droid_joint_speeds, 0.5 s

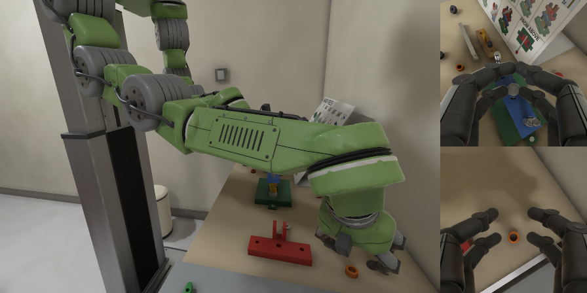R joints 19 21 36 28 64 -96 34, 645 -244 54, 28 50 -82, 88 -48 0, 34, tips 18 -25 147, 18 25 146, -18 25 146, -18 -25 146. L joints -49 2 52 41 74 140 -45, 487 18 141, 37 70 -62, 88 -47 0, 0, tips 19 8 144, 18 -5 143, -18 -14 146, -18 14 146. Torso joints 737. Base. Camera 513 -601 345, -30 91 -28, 95 29 -6

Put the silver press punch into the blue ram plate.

[0.01, 0.09, -0.18, -0.05, -0.04, 0.14, -0.14, 0.73, 0.000, 0.000, 0.000, 0.000, 0.000, 0.000, 0.000, 0.000, 0.000, 0.000, 0.000, 0.000, 0.00, 0.01, -0.03, 0.00, 0.02, -0.02, 0.03, 1.00, 0.000, 0.000, 0.000, 0.000, 0.000, 0.000, 0.000, 0.000, 0.000, 0.000, 0.000, 0.000, 0.000, 0.000, 0.000, 0.000]
